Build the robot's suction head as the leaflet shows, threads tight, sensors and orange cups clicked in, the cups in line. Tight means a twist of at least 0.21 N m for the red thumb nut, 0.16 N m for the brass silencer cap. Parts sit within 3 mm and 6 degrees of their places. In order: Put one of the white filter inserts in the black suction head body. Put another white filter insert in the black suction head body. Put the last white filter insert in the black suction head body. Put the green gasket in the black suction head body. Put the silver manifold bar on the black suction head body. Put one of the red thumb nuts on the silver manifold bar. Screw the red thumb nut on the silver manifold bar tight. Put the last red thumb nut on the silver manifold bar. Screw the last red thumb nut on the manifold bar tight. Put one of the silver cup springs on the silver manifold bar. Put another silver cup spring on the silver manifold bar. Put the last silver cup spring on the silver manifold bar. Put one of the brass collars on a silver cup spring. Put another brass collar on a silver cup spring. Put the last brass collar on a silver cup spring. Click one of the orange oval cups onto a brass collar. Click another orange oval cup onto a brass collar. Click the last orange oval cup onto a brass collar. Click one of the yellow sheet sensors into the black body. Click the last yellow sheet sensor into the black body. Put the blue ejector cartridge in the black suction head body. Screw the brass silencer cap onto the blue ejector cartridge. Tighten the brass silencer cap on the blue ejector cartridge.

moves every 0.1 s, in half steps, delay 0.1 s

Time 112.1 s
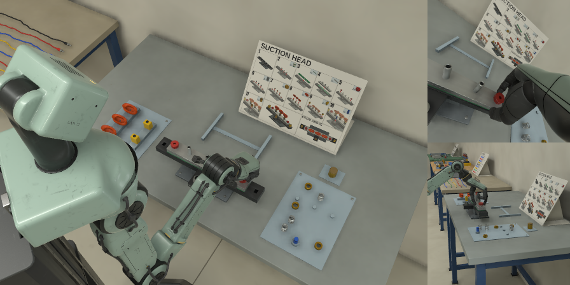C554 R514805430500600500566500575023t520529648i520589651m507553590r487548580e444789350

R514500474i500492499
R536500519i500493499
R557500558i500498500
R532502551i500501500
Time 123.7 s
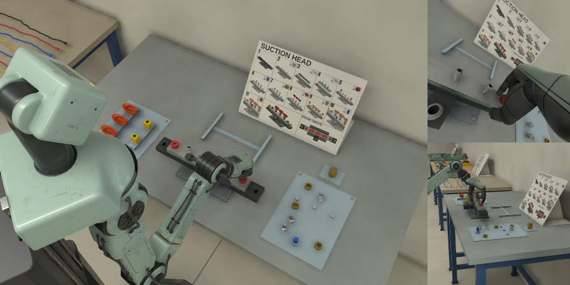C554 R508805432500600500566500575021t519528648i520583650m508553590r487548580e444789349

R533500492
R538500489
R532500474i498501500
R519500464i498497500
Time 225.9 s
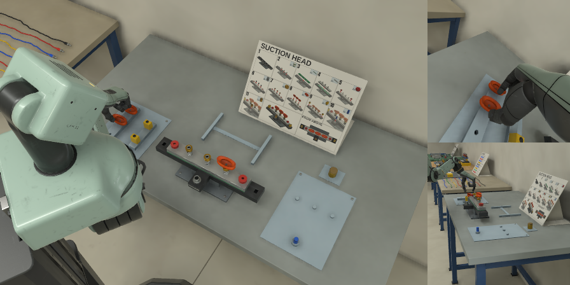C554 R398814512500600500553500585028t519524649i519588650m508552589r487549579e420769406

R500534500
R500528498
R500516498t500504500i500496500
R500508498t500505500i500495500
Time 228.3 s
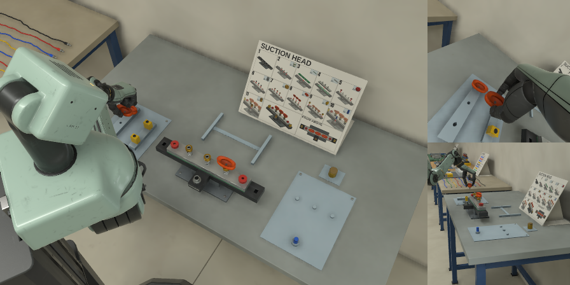C554 R410798504500600501553499584014t519532649i521577650m508554576r487551567e425773402

R580466444
R582470442
R584474443
R584480443
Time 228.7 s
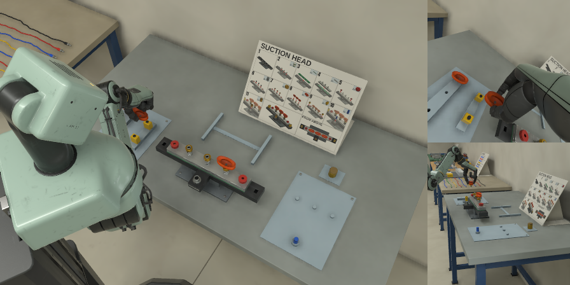C554 R428790491500600501553499585014t519532649i521577650m508554576r487551567e433779394

R585482441
R585484441
R585486441
R585488441
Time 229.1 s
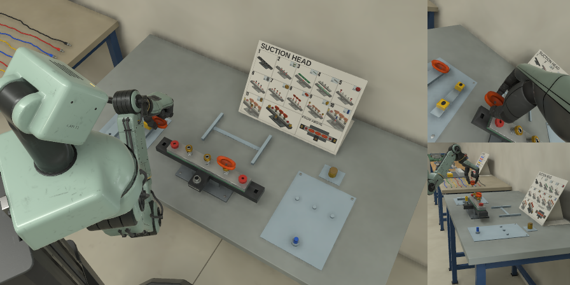C554 R446786479500600501553500585014t519532649i521577650m508554576r487551567e440783385

R585492441
R585494441
R585494441
R580496444498498498500
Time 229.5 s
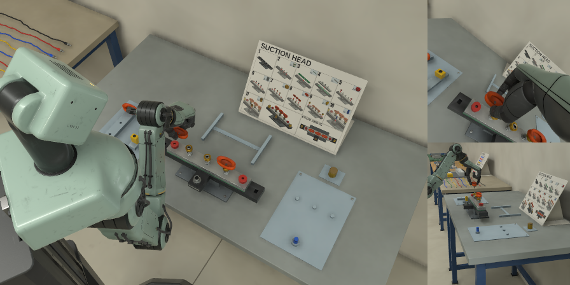C554 R468784464500600501553500585014t519532649i521577650m508554576r487551567e448786374

R573500449
R564504456
R551506464
R540506473
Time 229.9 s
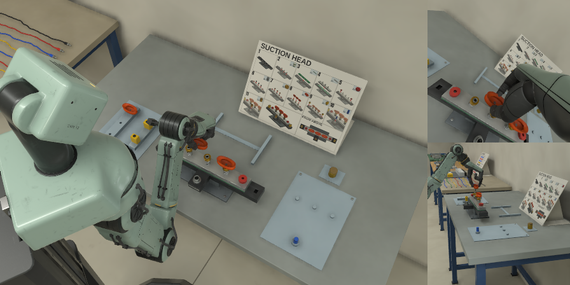C554 R481785455500600500552500585012t519534648i521576650m508554576r487551567e450787369

R529506480
R518504488
R507502495
hold
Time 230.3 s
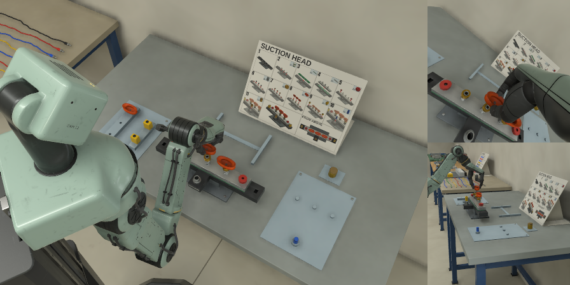C554 R486786451500600500552500585012t519534648i521576650m508554576r487551567e451788366

hold
R500508500
R500518498
R498524498
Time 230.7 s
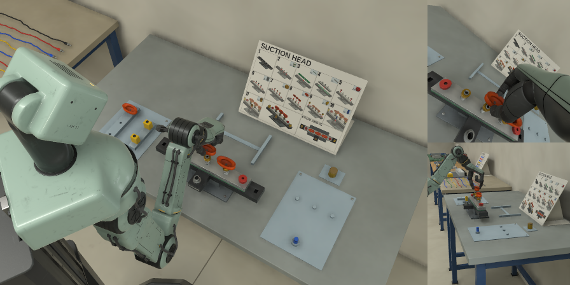C554 R486787451501600500553500585012t519534648i521576650m508554576r487551567e451788365

R498522500
R500520500500498500500
R500522500
R500520498
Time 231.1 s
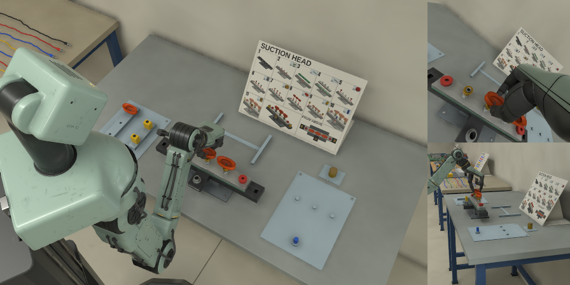C554 R486793451501600499552500586012t519534648i521576650m508554576r487551567e449788361

R500514498
hold
R500508500
R500502500
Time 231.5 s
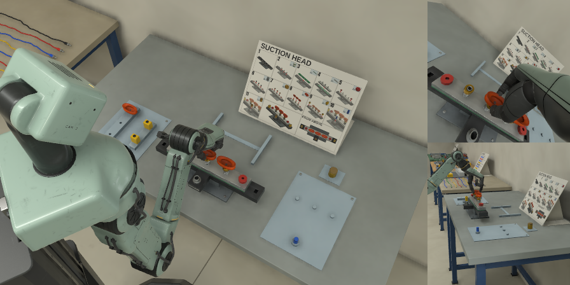C554 R486793451501600500552499586012t519534648i521576650m508554576r487551567e449789360

R500496500
R500494500
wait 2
R500498500t502513497i502488497
R500500500t499500500i500499500
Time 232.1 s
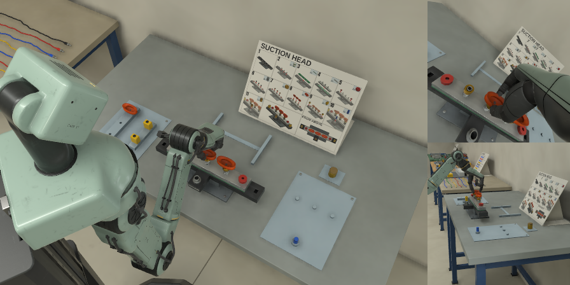C554 R486793451501600500552500586012t520533649i521576650m508554576r487551567e449789360

Rt500499500i500501500
hold
Rt500500499i500501500
hold
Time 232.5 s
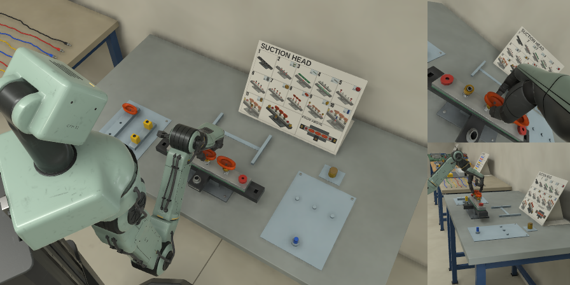C554 R486793451501600500552500586016t519531649i521578650m508554576r487551567e449789360

Rt500496500i499505500m500500501r500500501
R500496500t500493500i499509499m500499506r500498506
R500478500m500498509r500497508
R496460503t500501500i500501500m500498509r500498508
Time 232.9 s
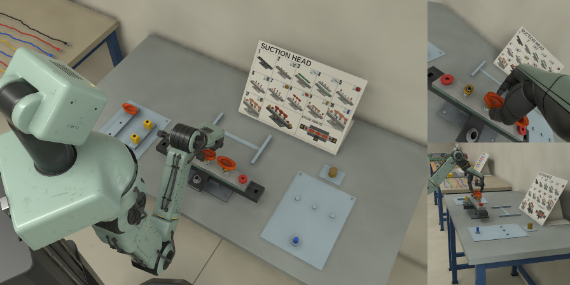C554 R486792451501600499552500586024t519526649i520585649m508553580r487549571e449789361

R474460525t500499500i500501500m499500507r500500506
R449470550i500502500
R431488565i500502500r500500502
R422500572m500500502
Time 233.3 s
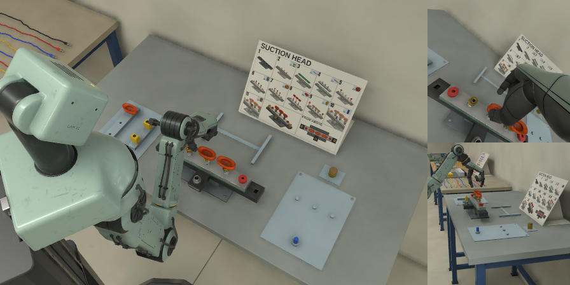C554 R479785458501600500552500585027t519524648i520588649m508552588r487549579e450787369

R421508574m500500501r500500501
R424512573
R424516573
R424518573
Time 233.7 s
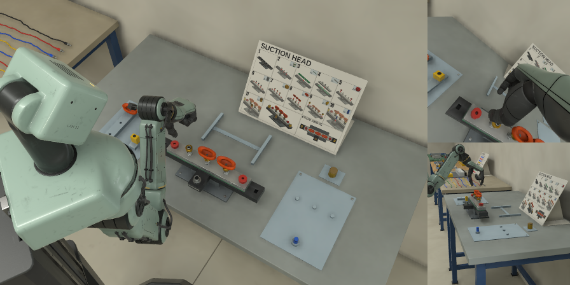C554 R461787475501600499552501585027t519524648i520588650m508552589r487549580e447785380

R424520573
R424522573
R424522573
R424524573
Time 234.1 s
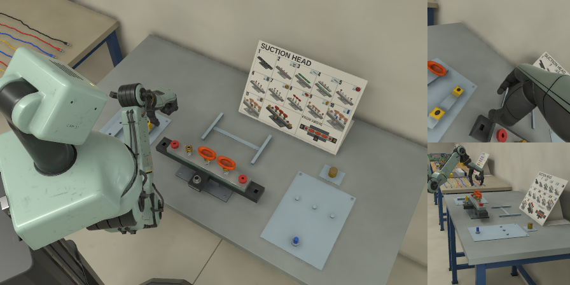C554 R444791491501600499552501585027t519524648i520588650m508552589r487549580e441781390

R426526571504502503500
R426528571
R426530571502500500500
R428532569
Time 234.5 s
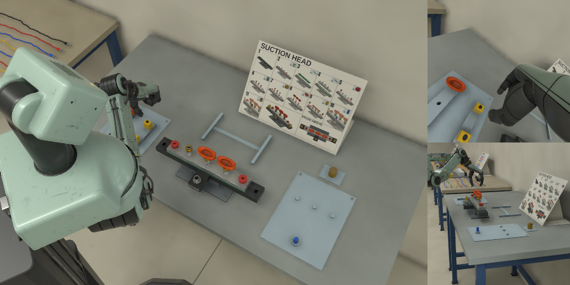C554 R424798508501600499553501585027t519524648i520588650m508552589r487549580e431773404

R433534566
R440534559
R451532548
R463530537
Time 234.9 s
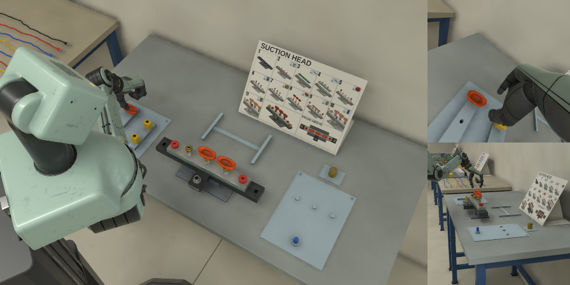C554 R412805520501600499553501585027t519524648i520588650m508552589r487549580e425766411

R474524527
R485518518
R495510509
hold
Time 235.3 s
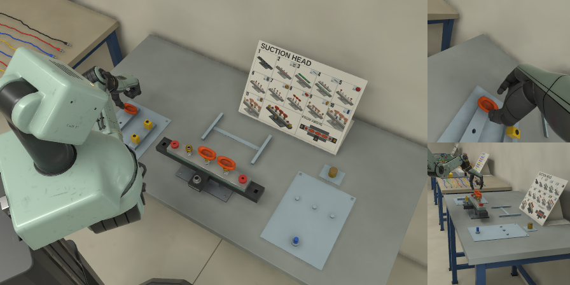C554 R406810526501600499553500585027t519524648i520588650m508552589r487549580e422761417

hold
hold
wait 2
R502500498
hold
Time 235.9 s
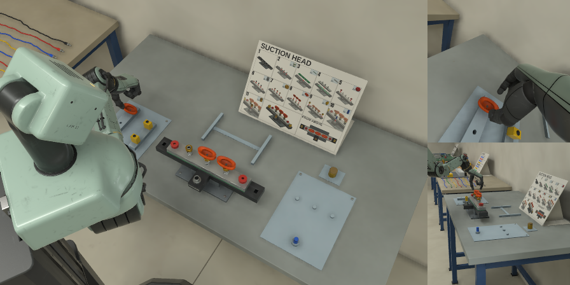C554 R406810526500600500553500585027t519524648i520588650m508552589r487549580e422761417

hold
R500500500
hold
R500510500
R500528500
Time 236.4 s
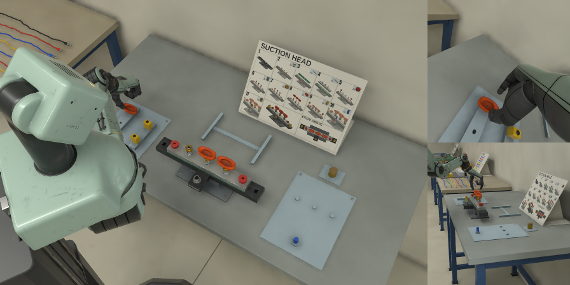C554 R407810526500600500553500585027t519524648i520588650m508552589r487549580e422761416

R498540500500502500500
R498540500
R500534500
R500526500
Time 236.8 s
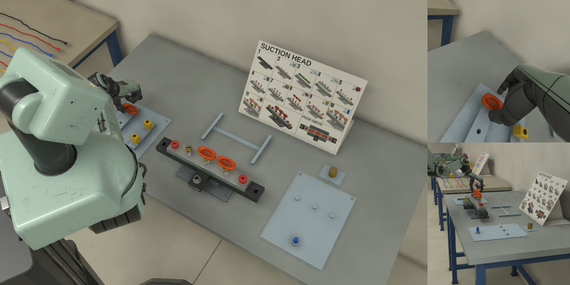C554 R406817526500600499553500585027t519524648i520588650m508552589r487549580e422761416

R500516500t500503500i499498500
R500508500t500505500i500496500
hold
Rt500504500i500496500
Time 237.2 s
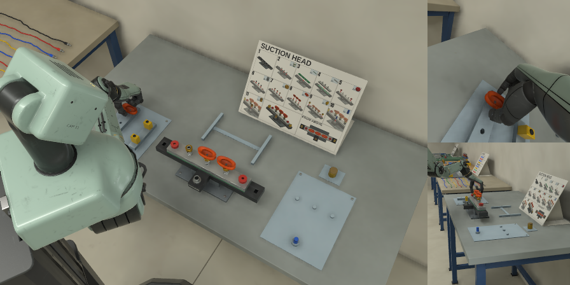C554 R406822526500600500553500585024t519526648i519587650m508552589r487549580e422761417

Rt500503500i500496500
Rt500503500
Rt500503500i500496500
Rt500504500i500496500
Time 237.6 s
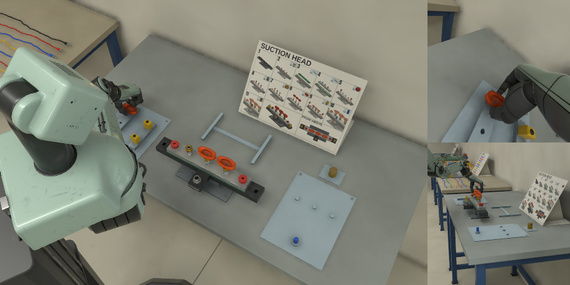C554 R406822526500600500553500585017t519531649i520582650m508552589r487549580e422761416

Rt500504500i500496500
Rt500503499
Rt501512497i502488497m500500498r500500497
Rt502521494i503479494m500500496r500500496
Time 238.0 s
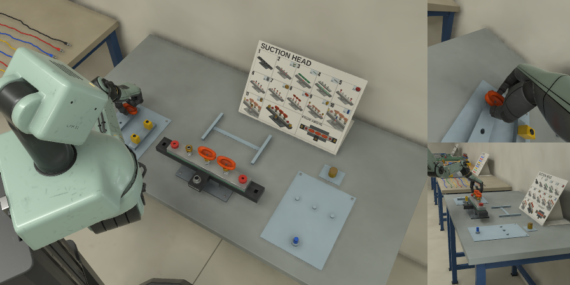C554 R406821526500600500553500585014t519533649i520581650m508552589r487549580e422761416

Rt502524493i504476492
R500488500t502525492i504476492m500500496r500500497
R500466500m500500496r500500497
R505442495t503525492i504476492m500500496r500500497
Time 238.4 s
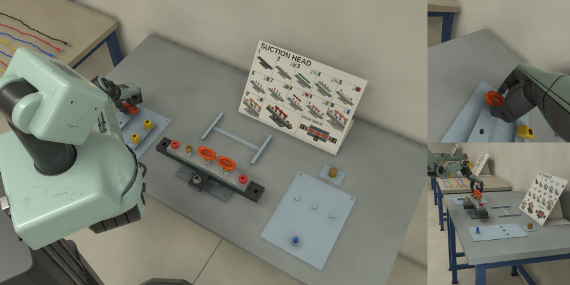C554 R406820526500600500553500585012t519534648i521579650m508552584r487549575e422761416

R514424486m500500496r500501497
R528420469m500500496r500501497
R542428455
R556442443m500501497r500501497
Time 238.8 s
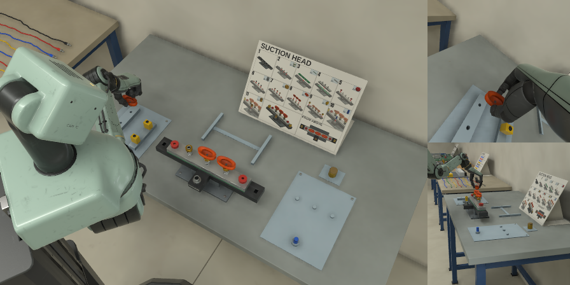C554 R411803521500600501553499585012t519534648i521579650m508552579r487550571e423764414

R563450436
R568456428
R570464427m500501499r500501499
R575470425
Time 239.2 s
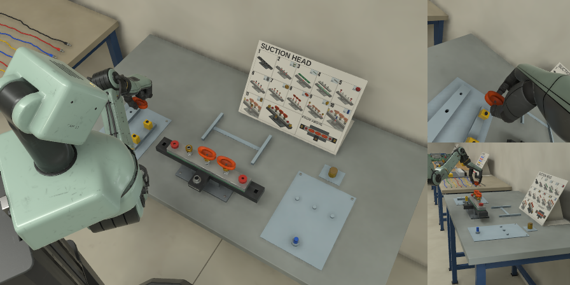C554 R425793507500600501553499585012t519535648i521579650m508553576r487551568e430772405

R575474423
R573478423
R575482421
R577486422
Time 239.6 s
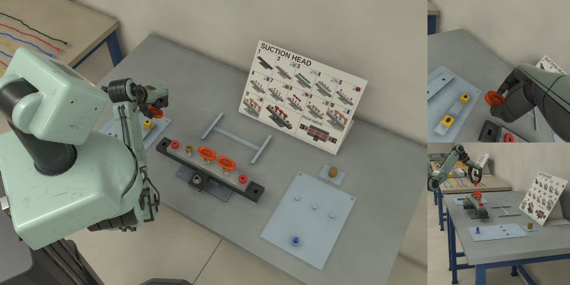C554 R443787488500600501553499585013t519535648i521579650m508554576r487551568e439781391

R575488423
R573492423
R570496429
R563498436
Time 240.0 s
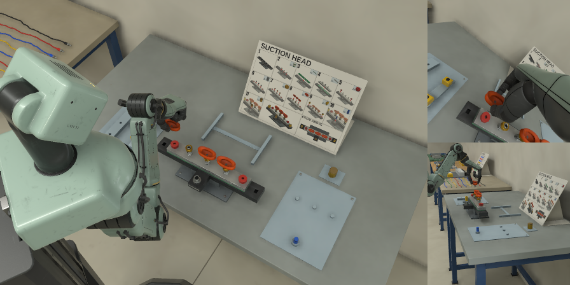C554 R457785473500600501553499585013t519535648i521579650m508554576r487551568e444784382

R552502446
R540504459
R528506471
R519506480
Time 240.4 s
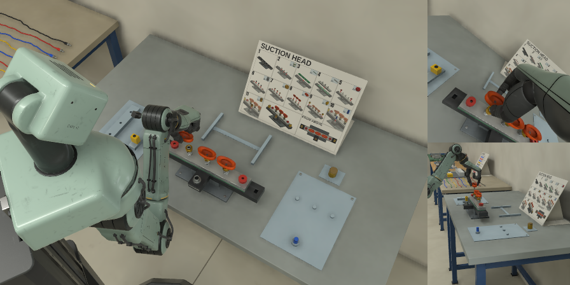C554 R468785463500600500553500585013t519535648i521579650m508554576r487551568e447787373

R509504491
hold
hold
hold
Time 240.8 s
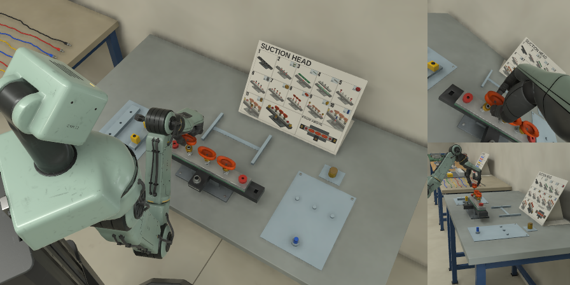C554 R470786461500600500553500585013t519535648i521579650m508554576r487551568e448787371

Rt504525492
hold
R500508500
R502518500
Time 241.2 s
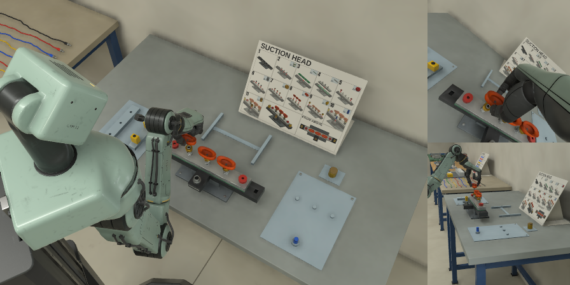C554 R470786461500600500553500585013t520535648i521579650m508554576r487551568e448787371

R502522498
R500522498
R500522500
R500522500
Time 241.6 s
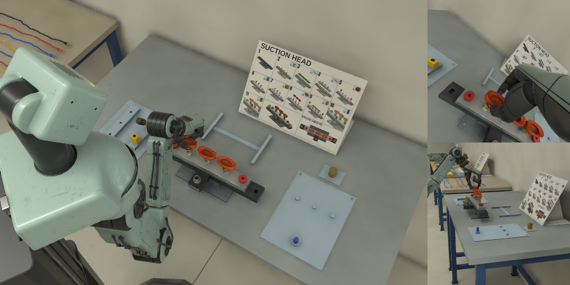C554 R470791461500600500553500585013t520535648i521579650m508554576r487551568e447788368

R500520500
R500514500
R500510500
R500508500
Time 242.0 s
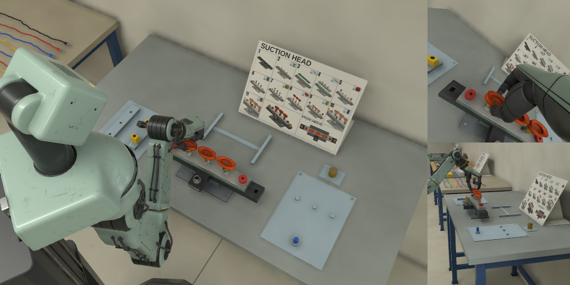C554 R470794461500600500553500585013t520534648i521578650m508554576r487551568e447788365

R500502500
R500496500
R500494500
hold
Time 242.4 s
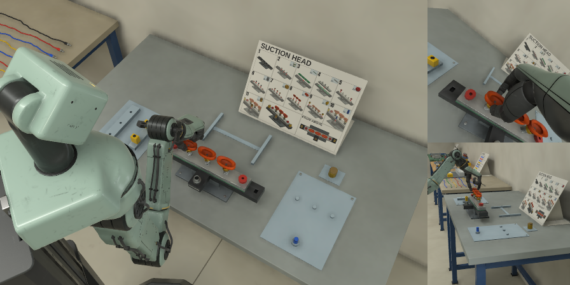C554 R470794461500600500553500585013t520534648i521578650m508554576r487551568e447788365

hold
R500498500t502515496i502486496
R500500500t500502500i500497500
Rt500499500i500501500
hold
Rt500500499
Rt500499500i500501500
Rt500496500i499504500
R500498500t500492500i499508500m500499506r500498505
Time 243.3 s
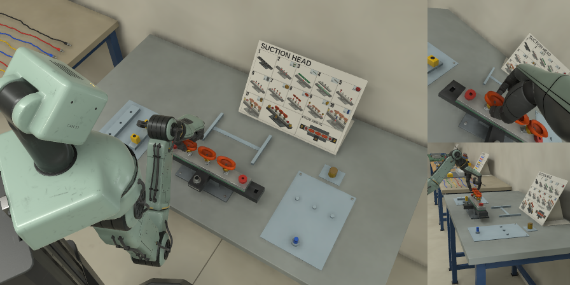C554 R470793461500600500553500585016t520532648i521581650m508554576r487551568e447788365

R500478500t500494500i499506500m500499507r500499506
R498460502500498500500t500499500i500501500m500500507r500499506
R483464510500486500500t500501500i500499500m500500507r500499506
R465478520500474500500m500499506r500499505
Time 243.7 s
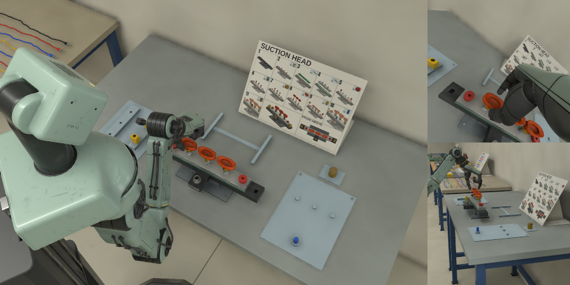C554 R470789461500600500553500585026t520525649i520587650m508553583r487550574e447787368

R456492524500466500500r500499504
R454500526500464500500m500500502
R454506526500464502500
R456508526500464502500
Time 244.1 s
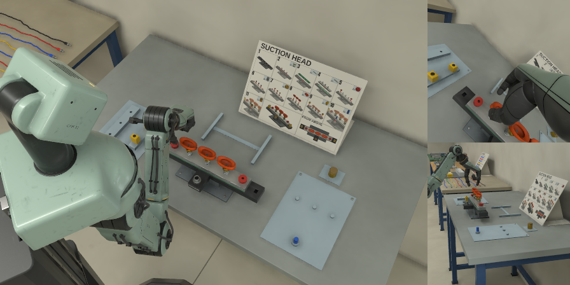C554 R461786466501600500531500595024t520526648i520587650m508552588r487548579e447787373

R456510526500464502500m500500501
R454510526502464502500
R456512526502464500500
R456514524500464500500
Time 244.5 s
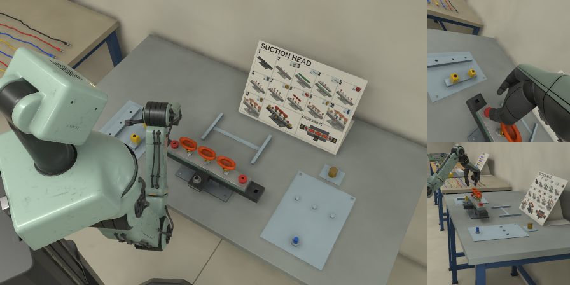C554 R450789472501600500500500600024t520526649i520587650m508552589r487548579e447786377

R456514524500464502500
R456514526500464502500
R456516524502464502500
R458518525502464502500
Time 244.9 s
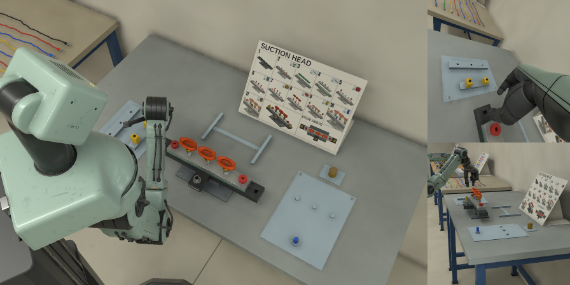C554 R441792477501600499476501597024t520526649i520587650m508552589r487548579e447784380

R458520525500464502500
R458520525500464502500
R459522523502464500500
R461524523502464500500
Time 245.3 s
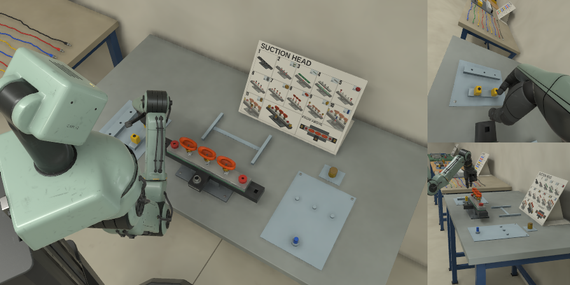C554 R431796483500600499450501587024t520526649i520587650m508552589r487548579e447783386

R461526521500464502500
R463528521500464502500
R465532520500464500500
R469534518502466500500
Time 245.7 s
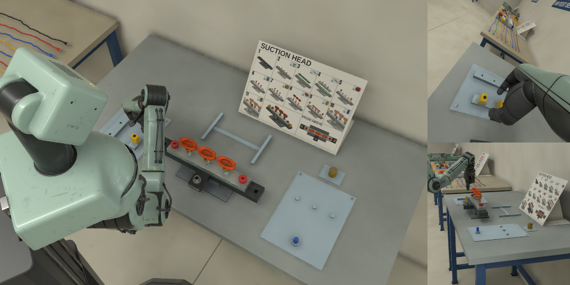C554 R422802488501600499428501569024t520526649i520587650m508552589r487548579e446780393

R478530513502476502500
R485522508500484502500
R494512503
R498504502
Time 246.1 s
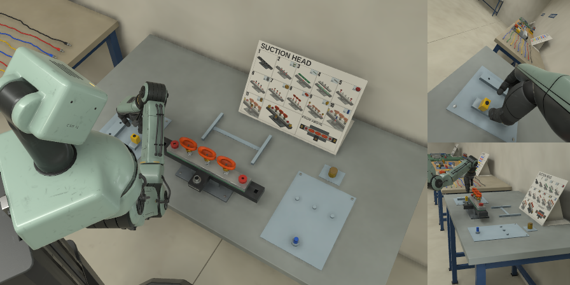C554 R417808491500600499415501553024t520526648i520587650m508552589r487548579e445777398

R500500500
hold
R500502498
R497518494
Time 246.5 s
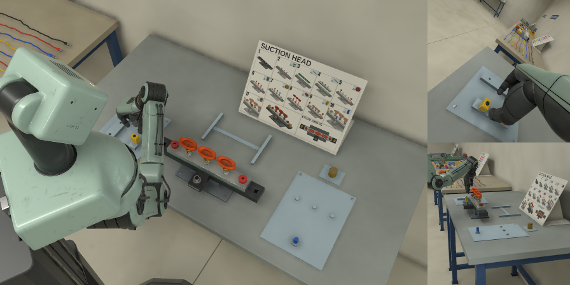C554 R417809491500600499415500553024t520526649i520587650m508552589r487548579e445777398

R494534487
R494540487
R497538492
R498530498
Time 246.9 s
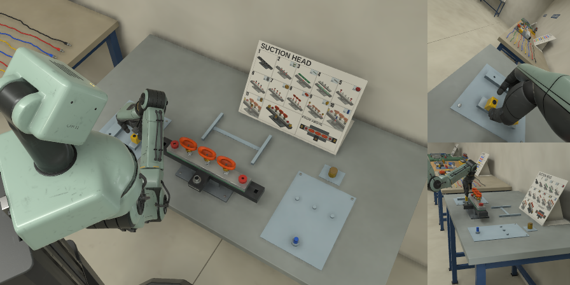C554 R416816489500600499415501553024t520526649i520587650m508552589r487548579e444779394

R500524500t500501500i500498500
R500514500t499504500i500495500
R500506498
Rt500504500i501495500
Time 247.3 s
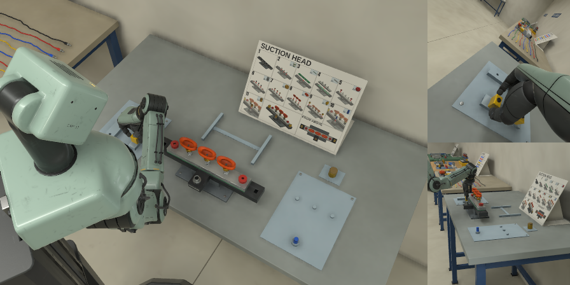C554 R416821489500600499415501553020t519529648i520584650m508552589r487548579e444780393

Rt500504500i500495500
Ri500495500
Rt500504500i500495500
Rt500504500i500497500
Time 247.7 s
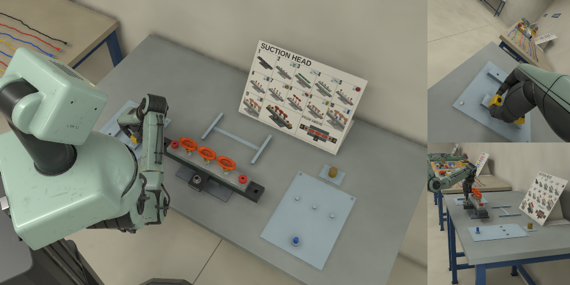C554 R416821489500600499415500553013t519533649i520578651m508552589r487548579e444780393

Rt500503499i501495499
Rt501512497i502486496m500500497r500500498
Rt502521493i504477492m500499496r500500496
Rt502524492i504475491m500500496
Rt502525492i504475491m500500496r500500496
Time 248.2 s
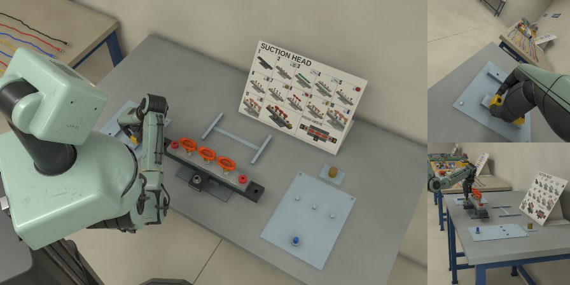C554 R416821489500600500415500553010t520535648i521576650m508552587r487548577e444780393

R500496500m500500496r500500497
R500476500m500500496r500500497
R502454498500502500500t503524492m500500496r500501497
R514438484500510500500
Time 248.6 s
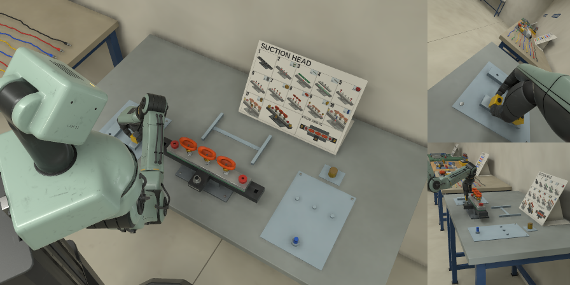C554 R415819489500600500415500553010t519535648i521576650m508552582r487548573e444780393

R529430466500520500500m500500496r500501497
R544436445500528500500
R558450431498534500500m500501498r500501498
R567462424498536500500
